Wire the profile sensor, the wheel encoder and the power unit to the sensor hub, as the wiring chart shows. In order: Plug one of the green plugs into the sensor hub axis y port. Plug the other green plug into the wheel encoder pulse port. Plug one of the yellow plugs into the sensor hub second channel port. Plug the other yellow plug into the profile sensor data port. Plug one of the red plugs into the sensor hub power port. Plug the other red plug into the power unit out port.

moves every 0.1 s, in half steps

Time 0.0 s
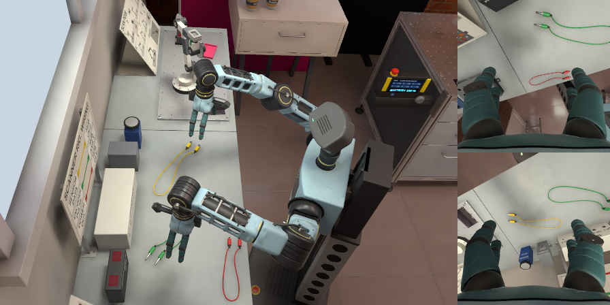C550 R502764502500600500469500405112t519434631i519566631m481566631r481434631e567745520 L494772392500600500531500595112t519566631i519434631m481434631r481566631e565736369

R506500501 L504498501
R506496501e498498498 L504494501
R504484503e498486498 L504482501e498484502
R504466503e498470498 L504464503e498466502
R504448503e496458487 L504446503e497450504
R506432501e497450479 L504432503e495442505
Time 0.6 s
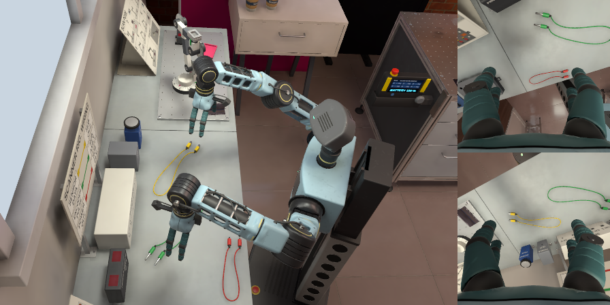C550 R502760502500600500469500405112t519434631i519566631m481566631r481434631e567742520 L494767392500600500531500595112t519566631i519434631m481434631r481566631e565732369

R506428501e499444480 L504426501e495438505
R504430501e500442488 L502430500e495436505
R504436503e499442496 L502434500e497438504
R504438503e498442500 L502438502e498438502
R504438503e498440500 L504438503e498438502
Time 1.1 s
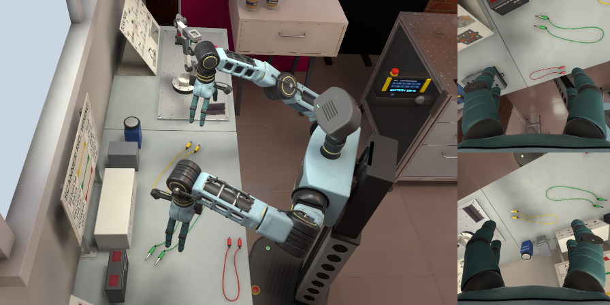C550 R502748502500600500469500405112t519434631i519566631m481566631r481434631e567730518 L494755392500600500531500595112t519566631i519434631m481434631r481566631e564719370

R504444501e497442506 L504442503e498440500
R504456501e499442520 L504454501e498448498
R504474501 L504472501
hold
R506496503
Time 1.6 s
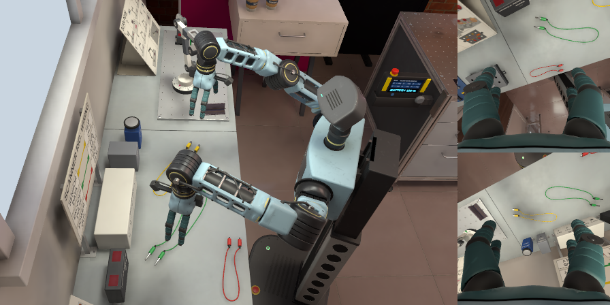C550 R502739502500600500469500405112t519434631i519566631m481566631r481434631e567720520 L494746392500600500531500595112t519566631i519434631m481434631r481566631e565710369

hold
hold
hold
hold
B502502504
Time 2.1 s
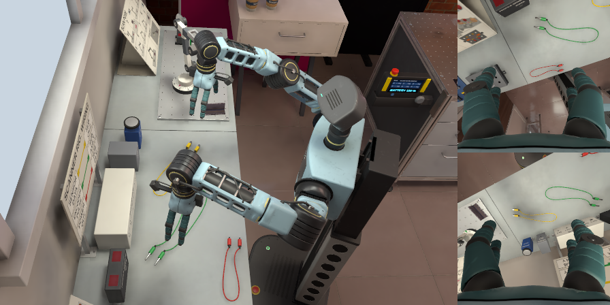C550 R502738502500600500469500405112t519434631i519566631m481566631r481434631e567720520 L494746392500600500531500595112t519566631i519434631m481434631r481566631e565710369

B508508516
B517518532
B525527548
B531534560
L494504490 B535538568
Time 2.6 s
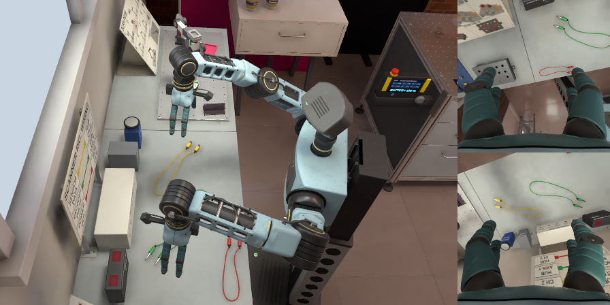C550 R483739475500600500484500401112t519434631i519566631m481566631r481434631e548720506 L491746365500600500516500599112t519566631i519434631m481434631r481566631e565710356

B536540571
B534538568
B530534560
B524527548
B517518533
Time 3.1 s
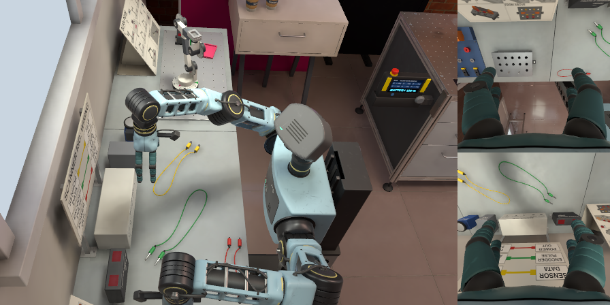C550 R464738432500600501505501400112t519434631i519566631m481566631r481434631e520719476 L496746326500600500495500600112t519566631i519434631m481434631r481566631e570710332

B508508515
hold
hold
hold
hold
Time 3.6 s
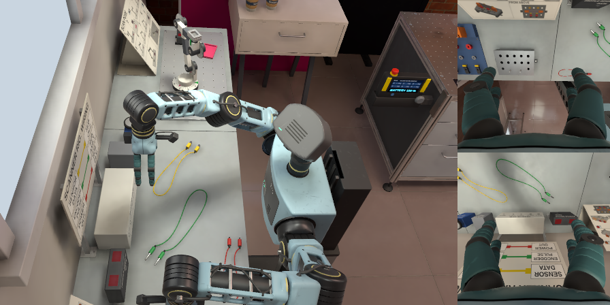C550 R464738431500600500506500400112t519434631i519566631m481566631r481434631e517719472 L497745325500600500494500600112t519566631i519434631m481434631r481566631e571710330

hold
hold
hold
hold
hold
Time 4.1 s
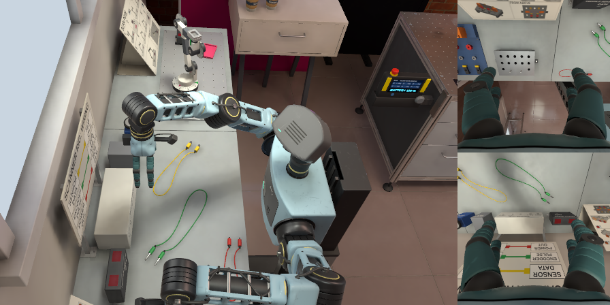C550 R463738430500600500506500400112t519434631i519566631m481566631r481434631e517719471 L497745325500600500494500600112t519566631i519434631m481434631r481566631e571710330

hold
hold
hold
hold
E493501
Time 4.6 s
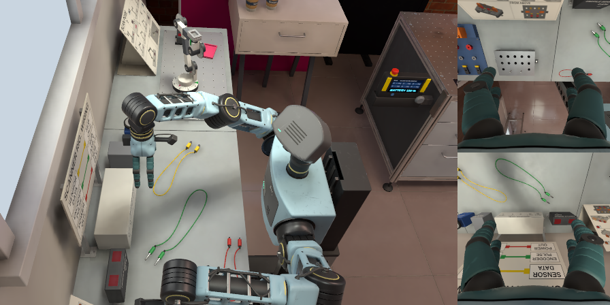C550 R463739430500600500506500400112t519434631i519566631m481566631r481434631e517720471 L496746324500600500494500600112t519566631i519434631m481434631r481566631e571710330

E471505
E438511
E405517
E386520
E387520
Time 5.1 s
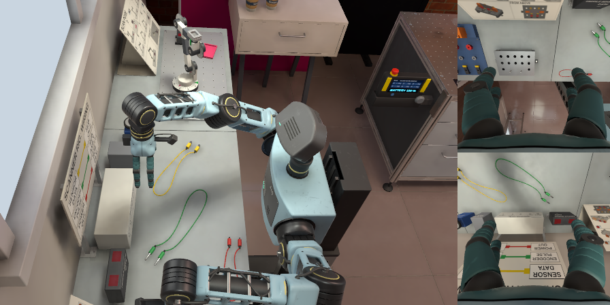C550 R463738430500600500506500400112t519434631i519566631m481566631r481434631e517720471 L496746324500600500494500600112t519566631i519434631m481434631r481566631e571710330

E408516
E442510
hold
hold
hold
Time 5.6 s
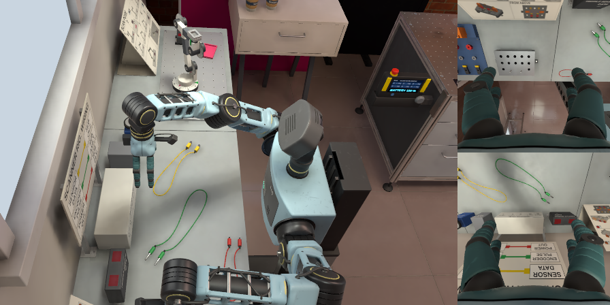C550 R463738430500600500506500400112t519434631i519566631m481566631r481434631e517720471 L496746324500600500494500600112t519566631i519434631m481434631r481566631e571710330

hold
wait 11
R508520501500496500500t500507500i500493500m500493500r500507500
R512544499500488500500t500512500i500488500m500488500r500512500
R522584496500478498500t500511500i500489500m500489500r500511500
R527616493500470498500t500511499i500489499m500489499r500511499e474504585
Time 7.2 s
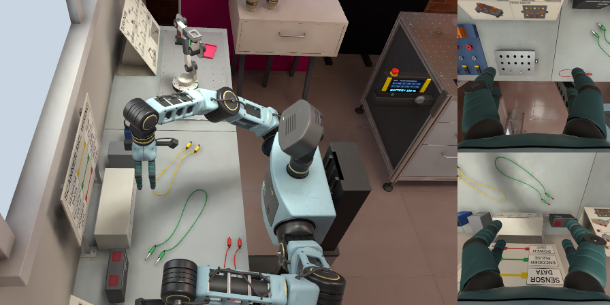C550 R464744429500600501511501401094t519445631i519556632m481556632r481444632e515718479 L497746324500600500494500600112t519566631i519434631m481434631r481566631e571710330

R527640489500464496500t500511500i500489500m500489500r500511500e471520571
R525652485500462496500t500511494i500489496m500489496r500511496e469532551
R516658482500460496500t500513487i500488489m500488489r500512489e465546532
R510662483500460496500t500516483i500484484m500484484r500516484e463554516
R506662483500460496500t500513486i500485484m500485484r500515484e464562504
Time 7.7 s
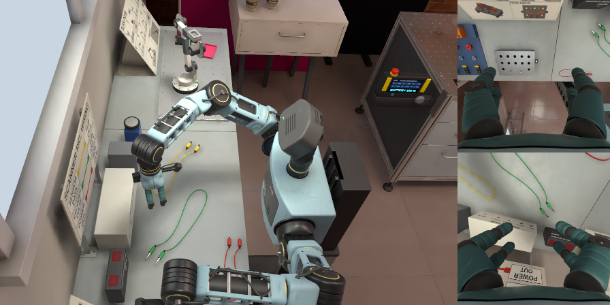C550 R468774426502600502536501407056t519465619i519537623m481537623r481463623e509724489 L497746324500600500494500600112t519566631i519434631m481434631r481566631e571710330

R504662483500460496500t500510490i500489488m500489488r500511488e467566493
R502662482500458496500t500508495i500492492m500492492r500508492e468574483
R502662482500458496500t500508497i500492495m500492495r500508495e472576477
R502662482500458498500t500503499i500492498m500492498r500508498e475580470
R504660481500460498500t500503500i500498499m500498499r500502499e480582466
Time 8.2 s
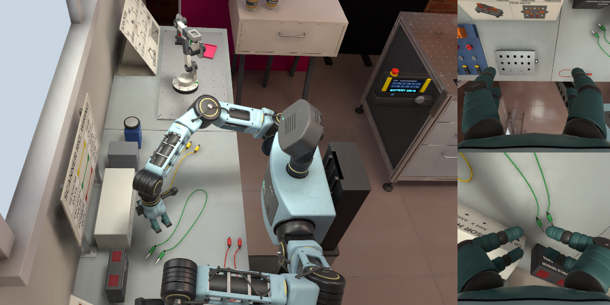C550 R468807422505600504561500421026t519479609i519522610m481522610r481478610e503738486 L496745324500600500494500600112t519566631i519434631m481434631r481566631e571710330

R504652483500464500500t500502500i500498499m500498499r500502499e484584463
R505638487500470500500t500505498i500495497m500495497r500505497e490576465
R503606492500480502500t500501499i500497499m500497499r500503499e495560472
R504574498500488502500t500499500i500499500m500499500r500501500
R502540500i500501501m500501501r500499501
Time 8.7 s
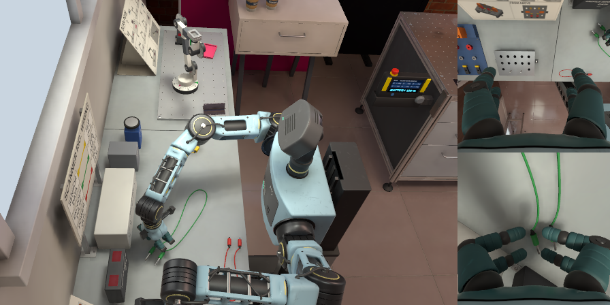C550 R468832419505600505575500434020t519482608i519518608m481518608r481482608e501752480 L496746324500600500494500600112t519566631i519434631m481434631r481566631e571710330

Ri500501501m500501501r500499501
hold
hold
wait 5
R503498506
hold
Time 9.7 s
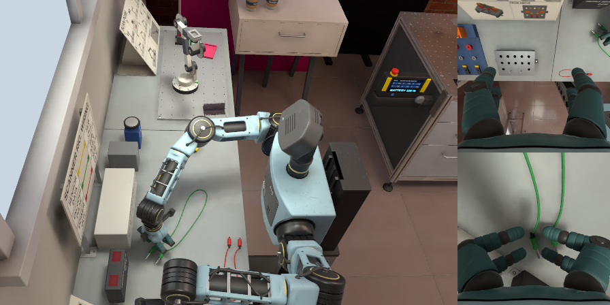C550 R468835419504600505575500434022t519481609i519519609m481519609r481481609e501753480 L496746324500600500494500600112t519566631i519434631m481434631r481566631e571710330

hold
hold
R504498502
hold
hold
R502506502
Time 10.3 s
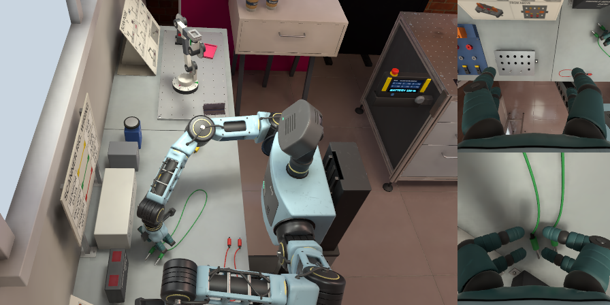C550 R469834419504600505575500434022t519481609i519519609m481519609r481481609e501753480 L496746324500600500494500600112t519566631i519434631m481434631r481566631e571710330

R500514502
R500530502
R500540502
R502546502
R502542502
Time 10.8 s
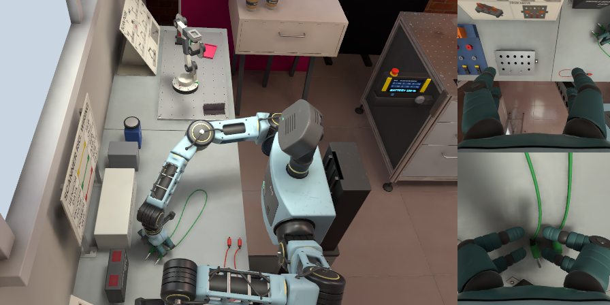C550 R468841419505600505575500434022t519481609i519519609m481519609r481481609e501757479 L496746324500600500494500600112t519566631i519434631m481434631r481566631e571710330

R502532502
R502520502
hold
hold
hold
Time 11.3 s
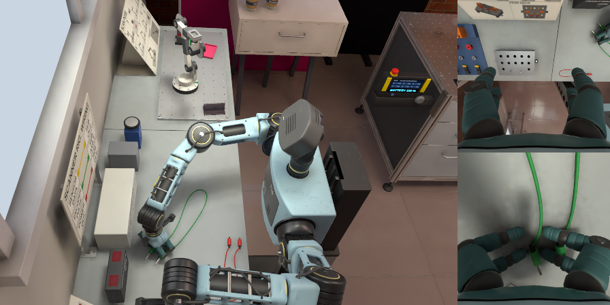C550 R468844419504600505575500434022t519481609i519519609m481518608r481481608e501759478 L497745324500600500494500600112t519566631i519434631m481434631r481566631e571710330

Rm500501502
Rm500502502
Rr500499502
Rm500502503
hold
Rm500502503
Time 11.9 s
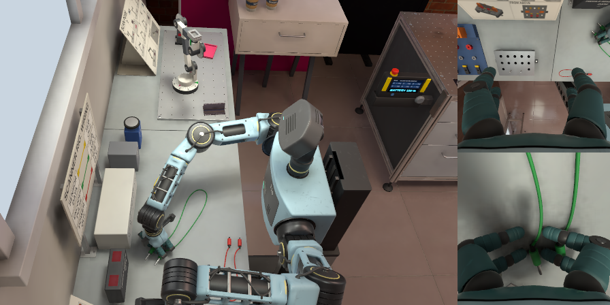C550 R468844419504600504575500434022t519481609i519519609m481518608r481482608e501759479 L497745324500600500494500600112t519566631i519434631m481434631r481566631e570710330

Rm500503503r500498502
Rt500505500i500495500m500496501r500504501
hold
Rt500505500i500495500m500496501r500504501
Rt500505500i500495500m500496501r500504501
Rt500505500i500495500m500501501r500499501
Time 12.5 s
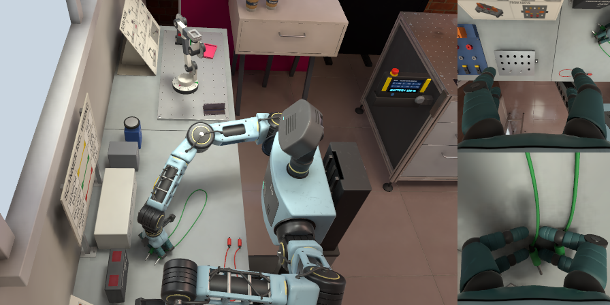C550 R468844419504600505575500434010t519487609i519514609m481514608r481486608e501759478 L497746324500600500494500600112t519566631i519434631m481434631r481566631e570710330

Rt500505500i500495500
Rt500505500i500495500
Rt500505500i500495500
Rt500505501i500495500
Rt500505500i500494500
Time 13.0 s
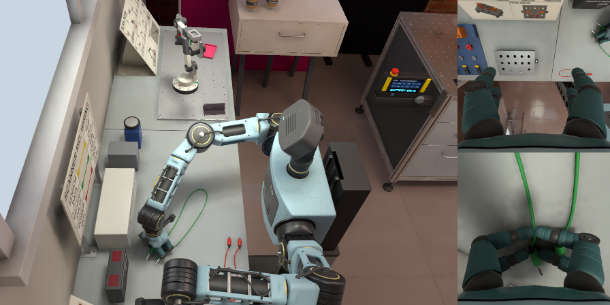C550 R468844419504600505575500434000t519493610i519509610m481514608r481485608e501759478 L497745324500600500494500600112t519566631i519434631m481434631r481566631e570710330

R502504504t500501499i500498499m500501501
Rt500507494i500489491m500491495r500510495
Rt500512488i500481482m500482487r500518487
Rt500516484i500477475m500479480r500522480
Rm500480482r500520482
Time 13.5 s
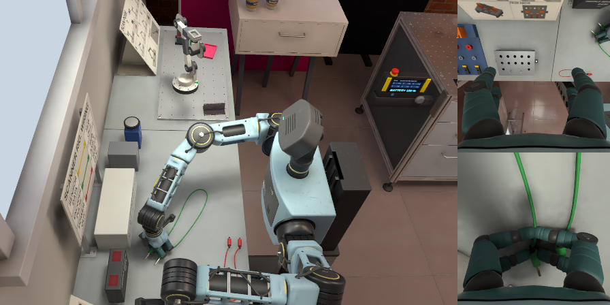C550 R468844419504600505575500434000t519496608i519507609m481511607r481488607e501759478 L496746324500600500494500600112t519566631i519434631m481434631r481566631e570710330

Rt500514486i500479477
Rt500514487m500481483
Ri500479478
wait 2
R502500502
R502496502
R502484504500502498500
R505470508500504498500
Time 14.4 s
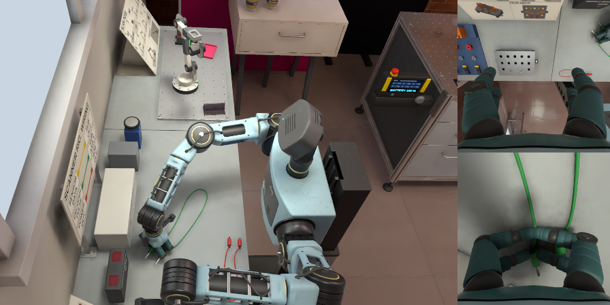C550 R468843419505600505575500434000t519496608i519506609m481511606r481488607e501759478 L496746324500600500494500600112t519566631i519434631m481434631r481566631e571710330

R508452521500514500500e496460522
R512438541500524500500
R515432567500542500500
R517436591500554500500
R515452611500564500500e505442604
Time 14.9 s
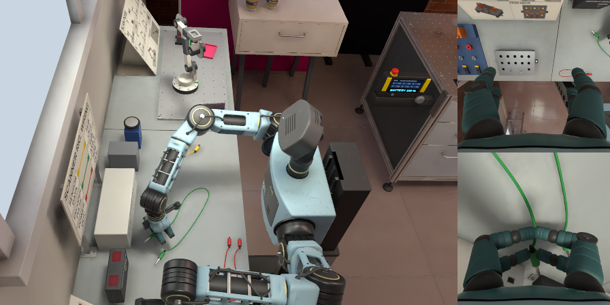C550 R470832430505600504558500419000t519496608i519506609m481511606r481488607e500749489 L497745324500600500494500600112t519566631i519434631m481434631r481566631e571710330

R509470624500568498500e511454607
R503486628502570498500e516466603
R499496631502570498500e520480602
R497508625502566498500e522500600
R491518613500562498500e521514590
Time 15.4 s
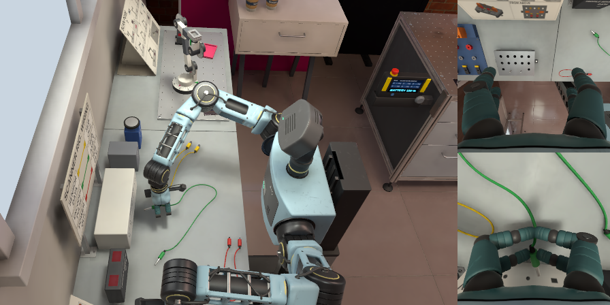C550 R470830454506600501516500401000t519496608i519506609m481511606r481488607e503742510 L496746324500600500494500600112t519566631i519434631m481434631r481566631e571710330

R479524589500548498500e512524559
R468524560502532500500
R465518532502518500500
R471512513
hold
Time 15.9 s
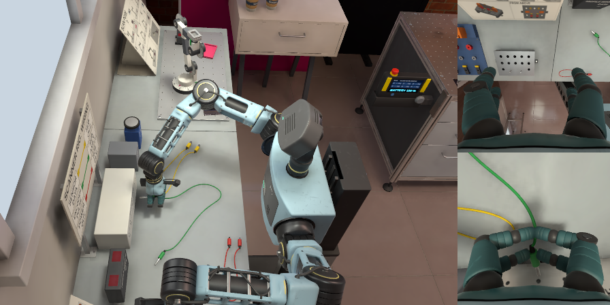C550 R464834463507600500497500400000t519496608i519506609m481511606r481488607e504746518 L496746324500600500494500600112t519566631i519434631m481434631r481566631e571710330

hold
R498500502
hold
hold
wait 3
R498498500500504500500
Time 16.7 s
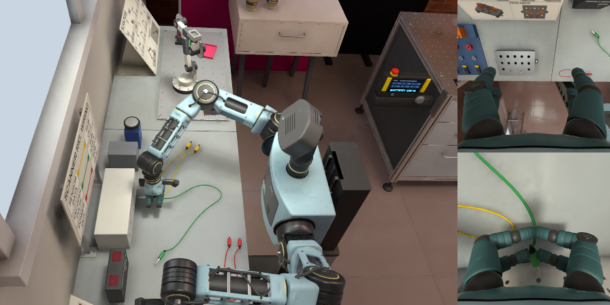C550 R463834463507600500497501400000t519496608i519506609m481511606r481488607e504746517 L496746324500600500494500600112t519566631i519434631m481434631r481566631e571710330

R492500497500508502500
R483502494500512502500
R477502492500514502500
R473500495500512502500
R474500497
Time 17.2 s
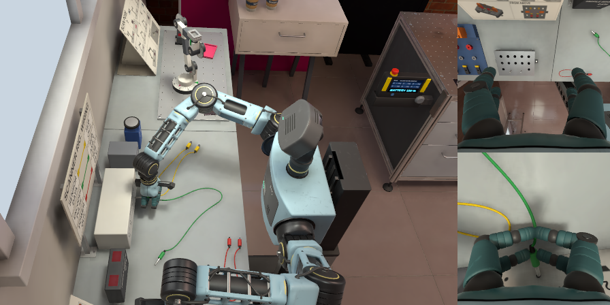C550 R459835462506600500489501401000t519496608i519506609m481511606r481488607e503748515 L496746324500600500494500600112t519566631i519434631m481434631r481566631e571710330

R476500500500502502500
R476500500500496502500
R474500503500492502500
R472498501500488502500
R470500501500486500500
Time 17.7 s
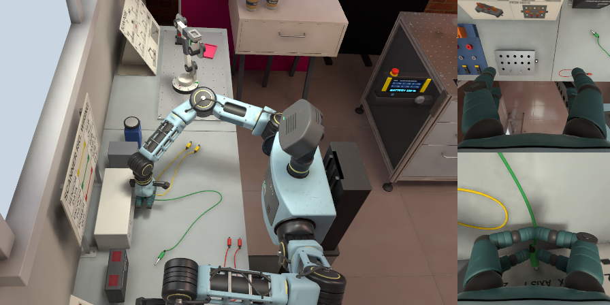C550 R455835462506600501492501400000t519496608i519506609m481510606r481488607e501750512 L497745324500600500494500600112t519566631i519434631m481434631r481566631e571710330

R470500501500488500500
R472500503500492502500
R476500500
R484500502
hold
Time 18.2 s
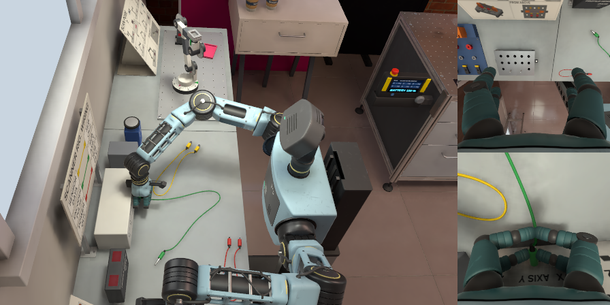C550 R452835462505600501497501400000t519496608i519506609m481510606r481487607e501752510 L497745324500600500494500600112t519566631i519434631m481434631r481566631e570710330

hold
hold
R494500501
R498500502
R502500502
R504500502e502490500
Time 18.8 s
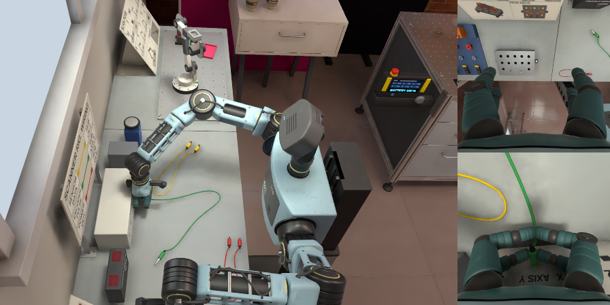C550 R452835462504600501497501400000t519496608i519506609m481510606r481487607e501751510 L497745324500600500494500600112t519566631i519434631m481434631r481566631e570710330

R506500501
hold
R504500502
hold
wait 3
Rt500511489i500481481m500484486r500518484
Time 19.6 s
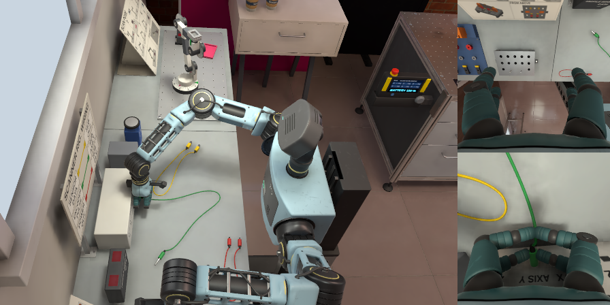C550 R452835462505600501497501400000t519496608i519506609m481510606r481488607e501750510 L496746324500600500494500600112t519566631i519434631m481434631r481566631e571710330

Rt500502495i500492490m500493494r500510492
Rt500489500i500507499m500504501r500498500
Rt500486502i500513501m500509503r500494502
Rt500486502i500514502m500509503r500493502
Rt500492501r500494502
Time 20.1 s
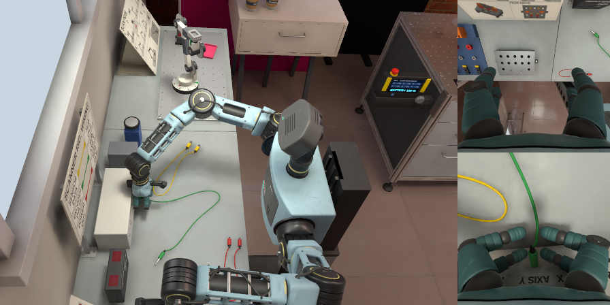C550 R452835462505600501497501400020t519481609i519518609m481518609r481482609e501750510 L497745324500600500494500600112t519566631i519434631m481434631r481566631e571710330

Rt500498500i500504500m500503501r500497501
Ri500501500r500499500
Ri500499500m500499500r500501500
R502498502
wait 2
R508486503
R516472500500498500500
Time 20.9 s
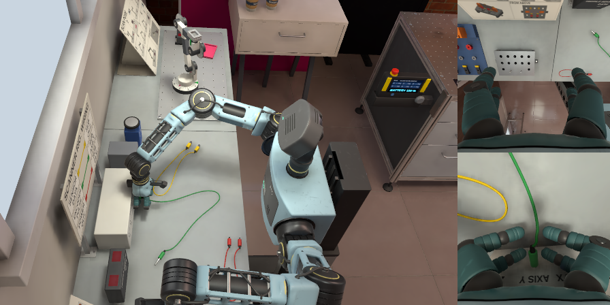C550 R452834462505600501497501400022t519481609i519519609m481519609r481481609e501750510 L496746324500600500494500600112t519566631i519434631m481434631r481566631e571710330

R535458486498490500500
R553454466498476498500
R572462434498458498500
R581478405500442498500e494482458
R576490378500432498500e487494427
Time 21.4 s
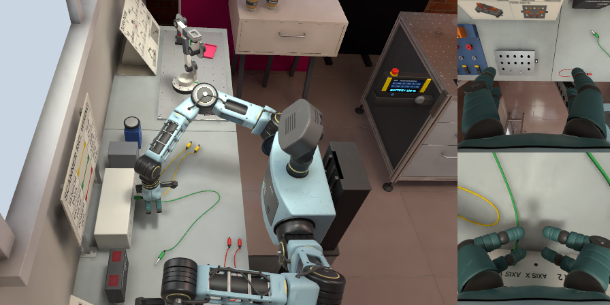C550 R464827451505600502520501402022t519481609i519519609m481519609r481481609e502745511 L497745325500600500494500600112t519566631i519434631m481434631r481566631e571710330

R564498361500426498500e484506401
R555502350500424496500e486520385
R549506348500424496500e493526376
R546516361498432498500
R544530383498442498500
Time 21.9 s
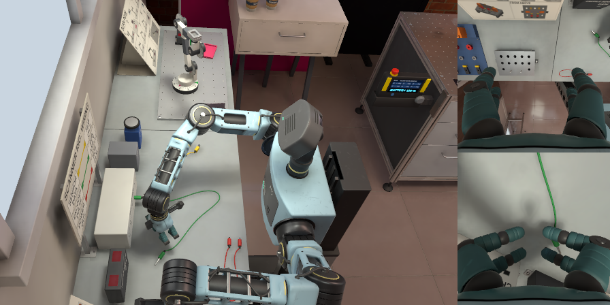C550 R474829423506600505565500424022t519481609i519519609m481519609r481481609e500747489 L496746324500600500494500600112t519566631i519434631m481434631r481566631e571710330

R534536418498460500500
R522536456498476500500
R510526481
hold
hold
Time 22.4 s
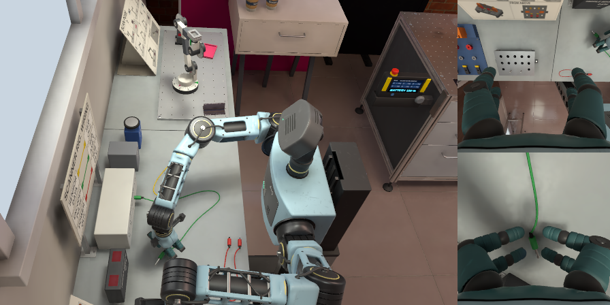C550 R477834414505600505575499434022t519481609i519519609m481519609r481481609e501753479 L496745324500600500494500600112t519566631i519434631m481434631r481566631e571710330

hold
hold
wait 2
R500506504
R500516504500498500500
R501530506
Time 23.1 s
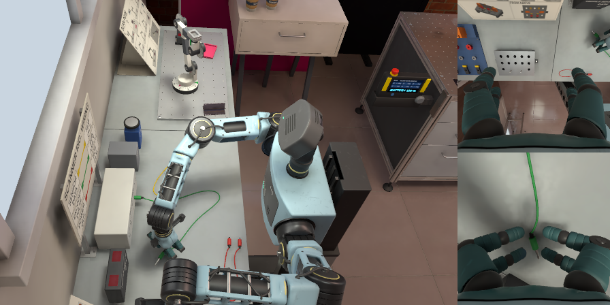C550 R477835414505600505575499434022t519481609i519519609m481519609r481481609e501754479 L496746324500600500494500600112t519566631i519434631m481434631r481566631e571710330

R501542506500496502500
R501546506
R500542504e503518488
R502532502e503512488
R502520502e501512492
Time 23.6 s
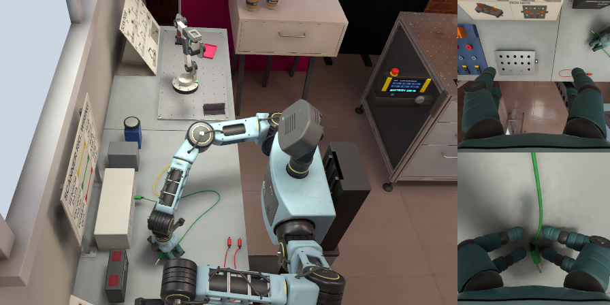C550 R477843415505600505576500435022t519481609i519519609m481519609r481481609e501758477 L496746324500600500494500600112t519566631i519434631m481434631r481566631e571710330

R502510502e502506496
Rm500501501e500510498
Rr500499501
hold
Rm500502502r500499502
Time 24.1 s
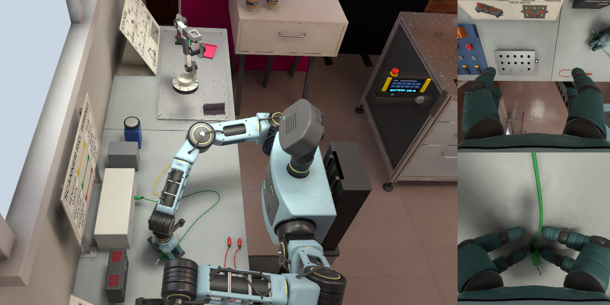C550 R477844415504600505576500435022t519481609i519519609m481518608r481482608e501758478 L497745324500600500494500600112t519566631i519434631m481434631r481566631e570710330

Rr500498502
Rm500502503r500498503
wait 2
Rt500505500i500495500m500497502r500503502
Rm500496501r500504501
Rt500505500i500495500r500504501
Rt500505500i500495500m500496501r500504501
